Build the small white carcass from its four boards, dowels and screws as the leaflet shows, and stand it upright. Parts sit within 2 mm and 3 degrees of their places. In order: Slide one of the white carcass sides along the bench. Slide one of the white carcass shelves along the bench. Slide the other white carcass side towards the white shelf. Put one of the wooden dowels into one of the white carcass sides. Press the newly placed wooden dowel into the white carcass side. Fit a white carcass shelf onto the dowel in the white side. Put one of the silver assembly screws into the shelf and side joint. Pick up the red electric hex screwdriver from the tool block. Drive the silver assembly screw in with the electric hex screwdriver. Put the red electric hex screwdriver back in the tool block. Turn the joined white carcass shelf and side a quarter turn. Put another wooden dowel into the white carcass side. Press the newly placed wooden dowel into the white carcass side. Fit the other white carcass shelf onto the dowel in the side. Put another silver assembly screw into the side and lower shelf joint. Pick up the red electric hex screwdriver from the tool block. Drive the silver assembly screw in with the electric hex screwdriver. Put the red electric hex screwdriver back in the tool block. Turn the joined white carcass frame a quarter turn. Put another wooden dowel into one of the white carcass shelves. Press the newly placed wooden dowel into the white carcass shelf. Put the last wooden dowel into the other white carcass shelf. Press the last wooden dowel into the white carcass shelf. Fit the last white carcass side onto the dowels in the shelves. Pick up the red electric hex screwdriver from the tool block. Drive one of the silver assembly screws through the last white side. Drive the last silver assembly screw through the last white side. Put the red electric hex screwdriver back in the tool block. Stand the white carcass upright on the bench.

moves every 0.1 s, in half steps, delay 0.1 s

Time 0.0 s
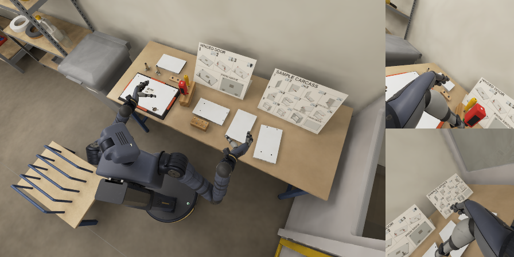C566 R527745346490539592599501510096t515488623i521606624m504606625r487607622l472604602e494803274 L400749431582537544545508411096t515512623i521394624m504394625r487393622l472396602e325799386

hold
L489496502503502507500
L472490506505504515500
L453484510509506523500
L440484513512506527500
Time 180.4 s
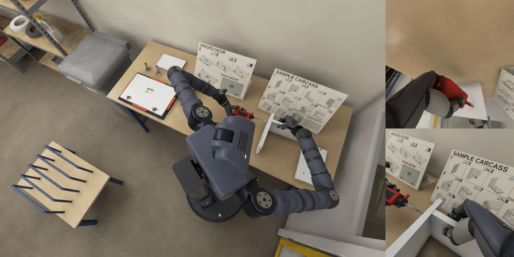C566 R598792379463591519530493595009t516532624i521557626m502554625r488552622l472553610e615741267 L546796400592501461519411541028t538474622i519426625m504436623r488437621l473433609e446720433

L524496493
Lr500502499
L526498491r500505499
L524498491
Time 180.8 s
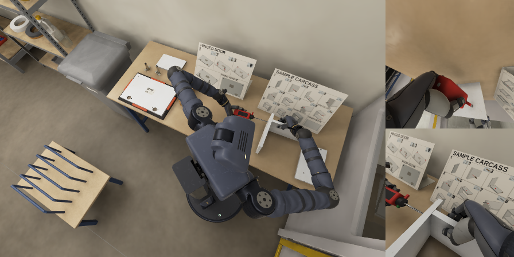C566 R598792379463591519530493595009t516532624i521557626m502554625r488552622l472553610e615741267 L546796400592501461518411541028t538474622i519426625m504435623r488436621l473433609e446720433

Lr500499500
Lr500495501
L524498491
Lr500501500
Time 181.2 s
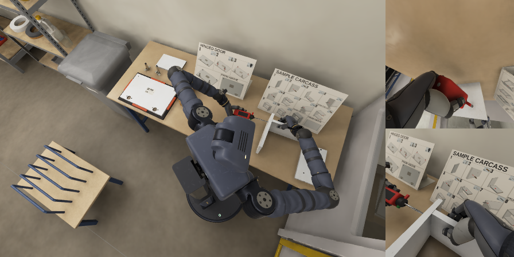C566 R599792379463591519530493595009t516532624i521557626m502554625r488552622l472553610e615741267 L546796400592501461518411541028t538474622i519426625m504436623r488437621l473433609e446720433

Lr500505498
hold
Lr500500501
L526496491
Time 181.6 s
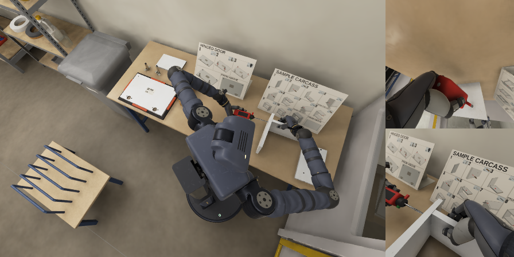C566 R599792379463591519530493595009t516532624i521557626m502554625r488552622l472553610e615741267 L546796400592501462518411541028t538474622i519426625m504436623r488440619l473433609e447720433

Lr500497501
Lr500496501
hold
L524498491r500501500
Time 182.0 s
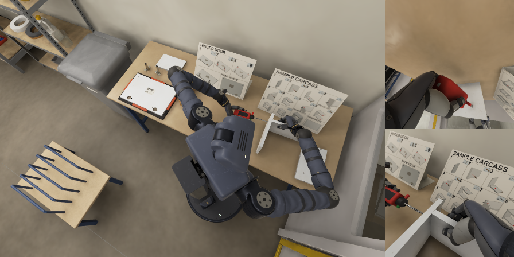C566 R599792379463591519530493595009t516532624i521557626m502554625r488552622l472553610e615741267 L546796400592501461518411541028t538474622i519426625m504436623r487437621l473433609e447720433

hold
hold
Lr500498500
hold
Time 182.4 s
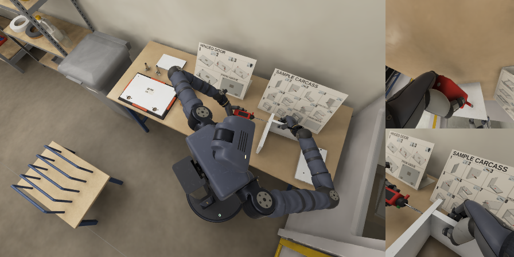C566 R599792379463591519530493595009t516532624i521557626m502554625r488552622l472553610e615741267 L546796400592501462518411541028t538474622i519426625m504436623r488437621l473433609e447720433

hold
Lr500504499
hold
hold
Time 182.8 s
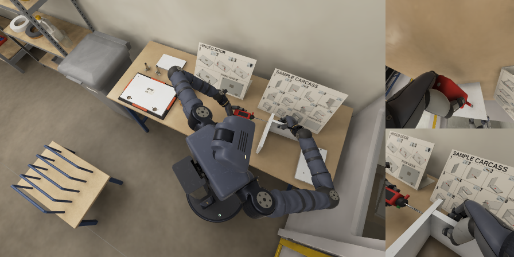C566 R599792379463591519530493595009t516532624i521557626m502554625r488552622l472553610e615741267 L546796400592501462518411541028t538474622i519426625m504436623r487436621l473433609e447720433

Lr500497501
L524496493
hold
hold
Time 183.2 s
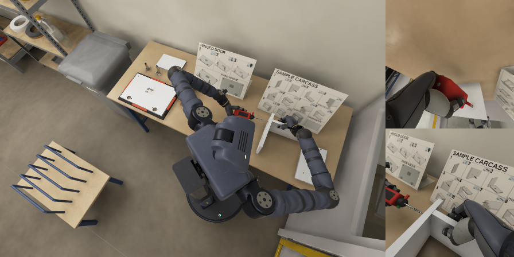C566 R599792379463591519530493595009t516532624i521557626m502554625r488552622l472553610e615741267 L546796400592501462518411541028t538474622i519426625m504436623r487436621l473433609e447720433

Lr500501499
hold
Lr500502499
Lr500503499
L524498491
hold
Lr500499501
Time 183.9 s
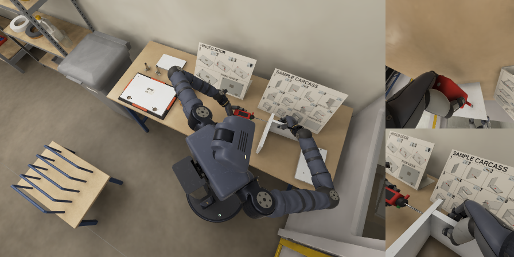C566 R599792379463591519530493595009t516532624i521557626m502554625r488552622l472553610e615741267 L546796400592501462518411541028t539474622i519426625m504436623r487439620l473433609e447720433

L524496493
Lr500497501
Lr500496501
hold
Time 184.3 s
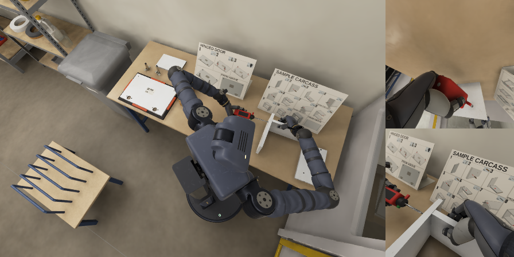C566 R599792379463591519530493595009t516532624i521557626m502554625r488552622l472553610e615741267 L547796400592501461519411541027t539474621i519426625m504436623r487438621l473433609e447720433

Lr500502499
Lr500505498
hold
L524498491
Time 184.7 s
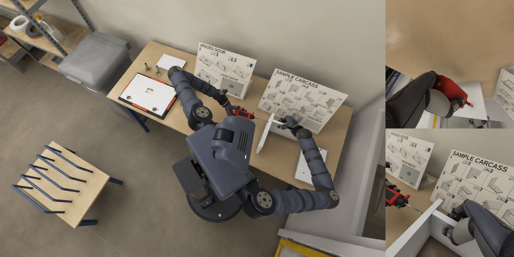C566 R599792379463591519530493595009t516532624i521557626m502554625r488552622l472553610e615741267 L547796400592501462518411541028t539474621i519426625m504436623r487438620l473433609e447720433

Lr500499501
L524496493
Lr500497501
Lr500496501
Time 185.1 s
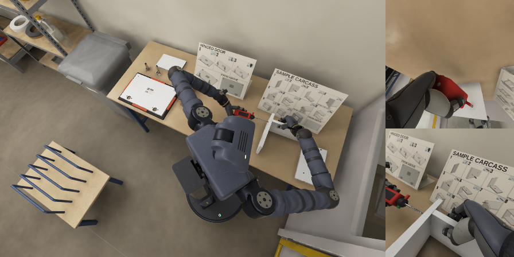C566 R599792379463591519530493595009t516532624i521557626m502554625r488552622l472553610e615741267 L547796400592501462518411541027t539474621i519426625m504436623r487438621l473433609e447720433

hold
Lr500502499
Lr501505499
hold
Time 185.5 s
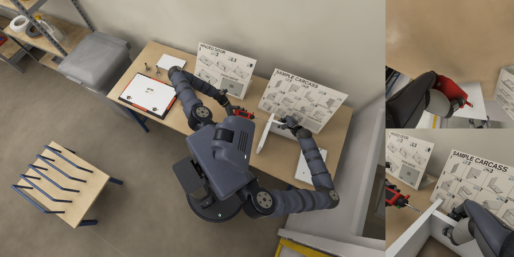C566 R599792379463591519530493595009t516532624i521557626m502554625r488552622l472553610e615741267 L547796400592501462518411541028t539474621i519426625m504436623r487437621l473433609e447720433

Lr500499500
Lr499495501
hold
Lr500502500
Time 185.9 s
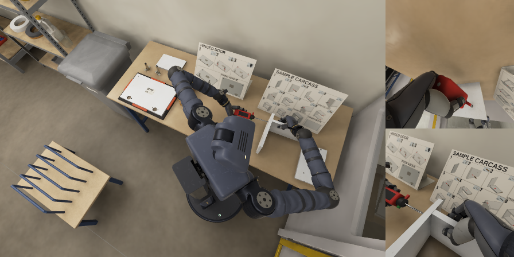C566 R599792379463591519530493595009t516532624i521557626m502554625r488552622l472553610e615741267 L547796400592501462518411541028t539474621i519426625m504436623r488436621l473433609e447720433

L524498491r501506498
L526498491r500504499
L527496490r500497501
hold
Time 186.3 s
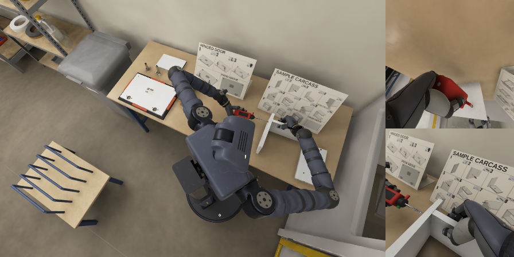C566 R599792379463591519530493595009t516532624i521557626m502554625r488552622l472553610e615741267 L547796400592501462518411541027t539474621i519426625m504436623r488440620l473433609e447720433

hold
hold
Lr500502499
L526498491
